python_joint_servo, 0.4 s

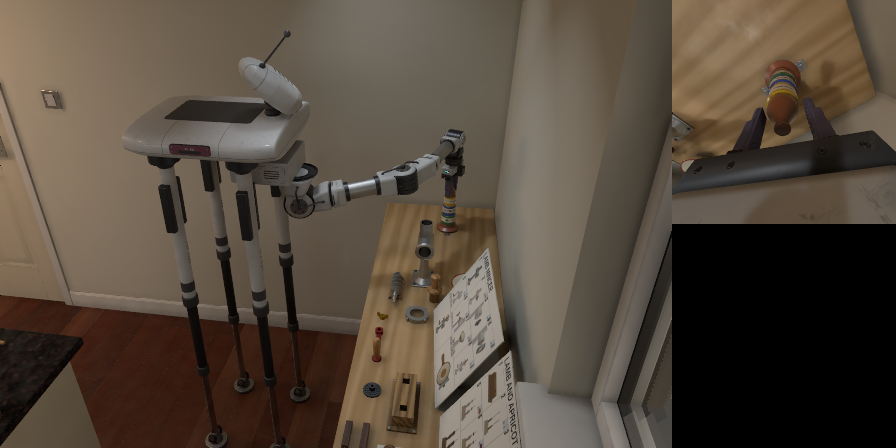R joints -12 97 -90 57 -84 94 -89, 736 439 174, 0 1 -100, 35 94 1, 53. Torso joints 663. Base. Camera 760 -1635 1235, -20 84 -51, 98 22 -3
arm.servo_j([-0.218, 1.698, -1.568, 1.003, -1.464, 1.633, -1.560])
arm.gripper.move(0.053)
torso.move(0.663)
base.move(0.000, 0.000, 0.000)

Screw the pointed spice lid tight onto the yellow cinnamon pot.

arm.servo_j([-0.219, 1.688, -1.551, 1.001, -1.482, 1.645, -2.521])
